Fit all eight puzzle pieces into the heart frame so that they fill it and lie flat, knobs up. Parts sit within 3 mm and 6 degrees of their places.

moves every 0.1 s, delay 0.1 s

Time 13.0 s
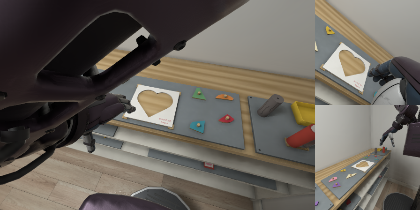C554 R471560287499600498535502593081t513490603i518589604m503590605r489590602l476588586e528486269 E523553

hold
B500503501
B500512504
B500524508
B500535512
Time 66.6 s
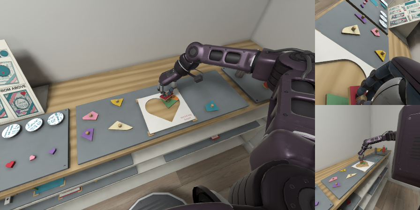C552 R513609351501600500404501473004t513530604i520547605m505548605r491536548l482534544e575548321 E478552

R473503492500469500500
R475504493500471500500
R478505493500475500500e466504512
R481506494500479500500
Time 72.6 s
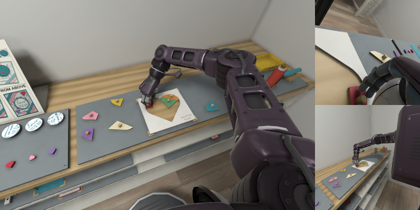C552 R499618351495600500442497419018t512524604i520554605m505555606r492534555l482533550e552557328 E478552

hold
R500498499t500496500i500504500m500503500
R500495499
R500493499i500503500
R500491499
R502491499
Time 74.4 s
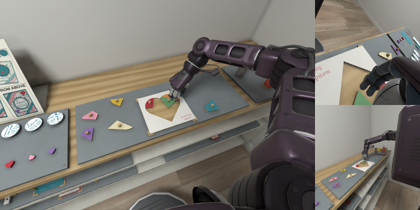C552 R530608348498600501421499438025t512521604i520558605m505557606r492534555l482533550e583549316 E478552

R540502496499510499500
R540503496499510499500
R540504496500511498500
R539505496500511498500
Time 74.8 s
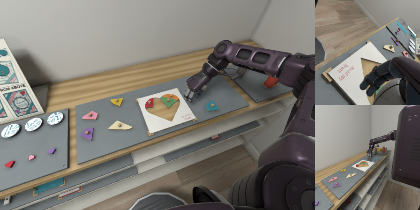C552 R548610346500600501413500452025t512521604i520558605m505557606r492534555l482533550e595549306 E478552

R537505496500510499500
R531505497500508499500
R525506499500507499500
R518507499500505499500
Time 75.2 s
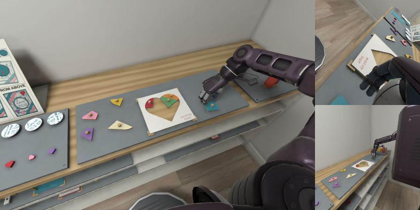C552 R562612345502600501407502463025t512521604i520558605m505557606r492534555l482533550e600550299 E478552

R512507499499503499500
R505507500
R501507500
R499507500
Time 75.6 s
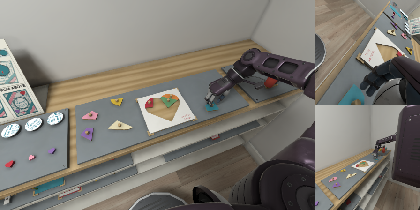C552 R566615345502600500406502467025t512521604i520558605m505557606r492534555l482533550e600550299 E478552

R499505500
R499504500
R499503500
hold
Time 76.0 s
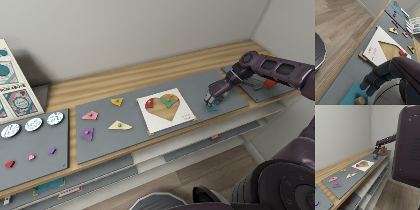C552 R566617345502600500406502467025t512521604i520558605m505557606r492534555l482533550e600551299 E478552

hold
R499500499
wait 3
R500500500
hold
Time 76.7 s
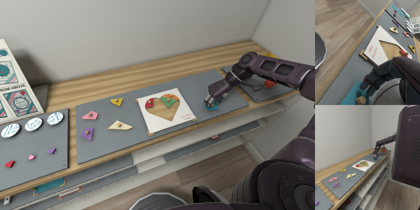C552 R566618345502600500406502467025t512521604i520558605m505557606r492534555l482533550e600551300 E478552

R499501500
R498502500
hold
R499501500
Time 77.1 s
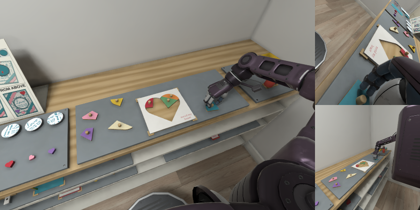C552 R566618345502600500406502467025t512521604i520558605m505557606r492534555l482533550e599551300 E478552

hold
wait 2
Rt501505500i500495500m500494500
hold
Ri500495500m500494500
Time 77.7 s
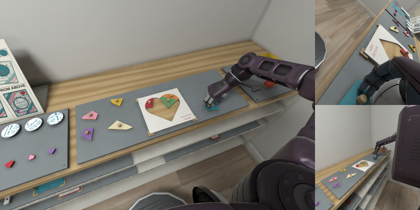C552 R566618345502600500406502467018t513524604i520555605m505553606r492534555l482533550e599551300 E478552

Rt500504500i500495500m500494499
Rt500503500i500495500m500494500
Rt500504500i500495500m500495500
Rt500504500i500495500m500495500
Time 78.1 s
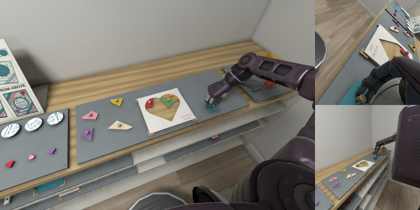C552 R566618345502600500406502467009t513527604i520550605m505548605r492534555l482533550e599551300 E478552

Rt500504500i500495500m500495500
Rt500501499i499499499m500499499
Rt500506498i499497499m500497498r500500499l500500499
Rt501508497i499497498r500500497l500500498
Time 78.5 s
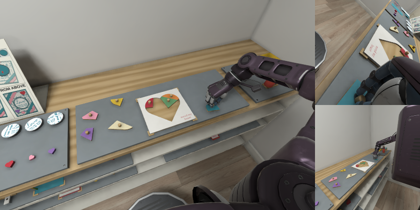C552 R566618345502600500406502467006t513528605i520547606m505545606r492534555l482533550e599551300 E478552

hold
Rm500497498l500500498
Rt500507498i499496499r500500498l500500498
Rr500500498
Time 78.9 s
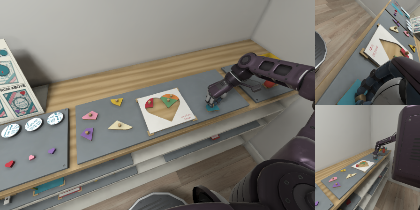C552 R566618345502600500406502467004t513529604i521548605m505545605r492534553l482533547e599551300 E478552

Rm500497499r500500498l500500498
R500498499
R500497499r500501498l500501498
R500495499
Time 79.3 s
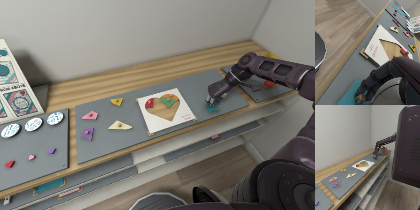C552 R566618345502600500406502467004t513530604i521548606m505545605r492534551l482533545e599551300 E478552

R499494500
R497492500500502500500
R494491500500504500500r500501499
R490491500500507500500
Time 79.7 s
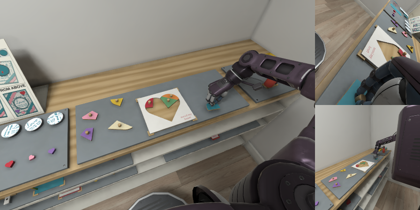C552 R565616345502600500405502468004t513530604i521548606m505545605r492535549l482534544e600551300 E478552

R487491500500510500500
R482492501500514500500
R479493500501516501500
R478494500501517501500
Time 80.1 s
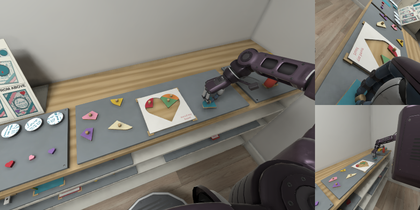C552 R558612345502600499401502486004t513530604i521548606m505545605r492535548l482534544e601550297 E478552

R478495500500518500500
R478496501500519500500
R478497501500519500500
R478497501500518501500
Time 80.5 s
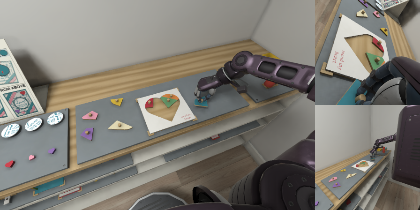C552 R549611345502600499400502508004t513530604i521548606m505545605r492535548l482534544e602549296 E478552

R478496501500518501500
R478496501500518500500e500496502
R478497501500519500500
R478498501500519500500i498495498m500498499
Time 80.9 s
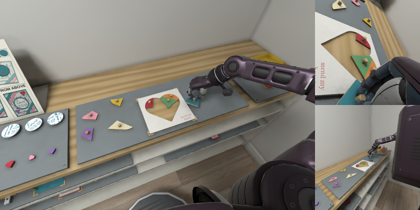C552 R540610345502600498405502533004t513530604i521548606m505545605r492535548l482534544e602549296 E478552

R478499501500519501500
R477498501501518501500
R477498500500518500500
R477498500500519500500
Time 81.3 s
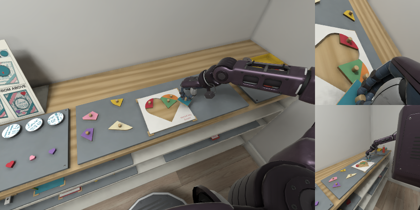C552 R530610346500600499417501555004t513530604i520548605m505545605r492535548l482534544e601549298 E478552

R477499501500519500500
R478499501501518501500e488497516
R478499501501518501500
R478499500500519500500
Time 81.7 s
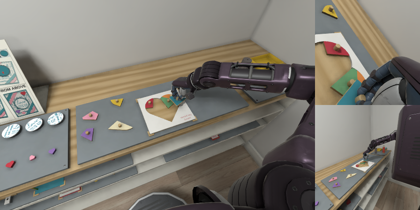C552 R518609347500600499435500576004t513530604i520548605m505545605r492535548l482534544e595548306 E478552

R477501500500519500500
R477501501500519500500
R477502501501519500500
R478502501501518501500
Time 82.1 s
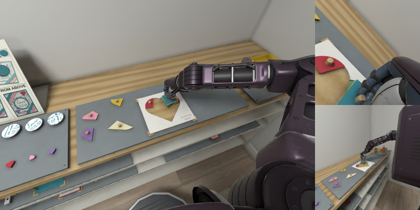C552 R510610348499600499454501589004t513530604i520548605m505545605r492535548l482534544e589549312 E478552

R479503500501517501500
R482504501500515500500e474502517
R484505501500513500500
R488506501500509500500
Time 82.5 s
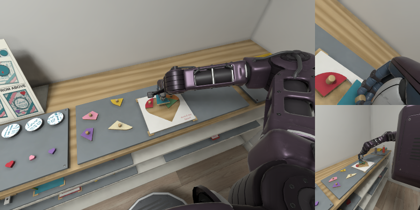C552 R501611350498600500475500597004t513530604i520548605m505545605r492535548l482534544e578551319 E478552

R492506500500506500500
R496506499500503499500
R499506499
R500505499
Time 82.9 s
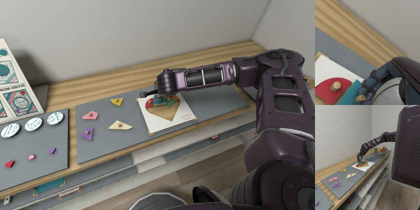C552 R498613351499600500483500599004t513530604i520548605m505545605r492535548l482534544e573552322 E478552

R500503499
R499502499
R499502499
hold
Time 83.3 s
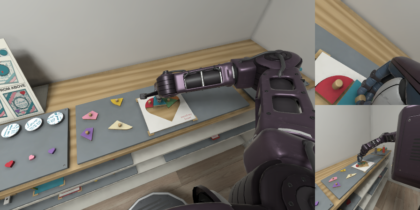C552 R498615351499600500483500599004t513530604i520548605m505545605r492535548l482534544e572553322 E478552

hold
hold
R499500498501501501500
hold
R500500498502501501500
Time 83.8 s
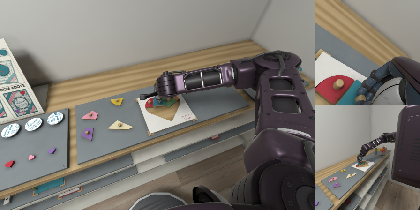C552 R498615350498600500484499599004t513530604i520548605m505545605r492535548l482534544e572553322 E478552

R500500498502501501500
hold
R499501498501501500500
R500501499
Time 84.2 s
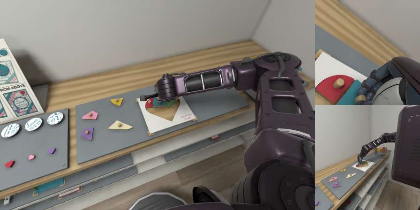C552 R498616350497600502485497599004t513530604i520548605m505545605r492535548l482534544e573554322 E478552

R500502499
R500502499
R499503499
hold
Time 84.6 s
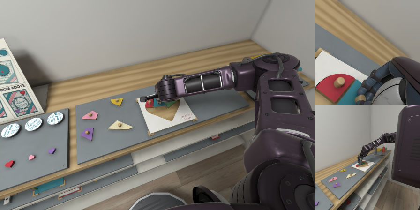C552 R499617350497600503485497599004t513530604i520548605m505545605r492535548l482534544e573555322 E478552

R499502499
hold
hold
hold
